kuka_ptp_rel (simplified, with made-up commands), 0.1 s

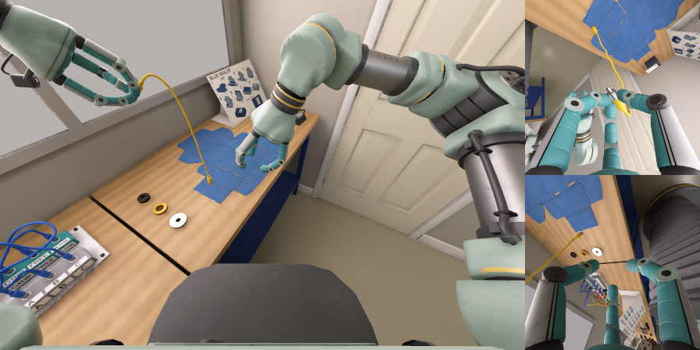R joints 104 25 -79 109 -100 92 48, 427 24 297, 1 41 -91, -98 -17 -8, 45, tips 0 -30 146, 27 16 146, -26 15 147. L joints 154 -12 128 104 34 105 -59, 475 269 435, 41 -50 -77, 77 63 0, 6, tips 0 16 146, 5 -7 143, -6 -7 143. Torso joints 391. Base. Head 0 46. Camera 109 2 577, 69 0 -72, 0 -100 0

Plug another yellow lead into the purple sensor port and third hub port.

R: GRIP(45.1)
L: GRIP(8.7)
SET_base({forward -4.9, left -6.4, turn_left 2.19})
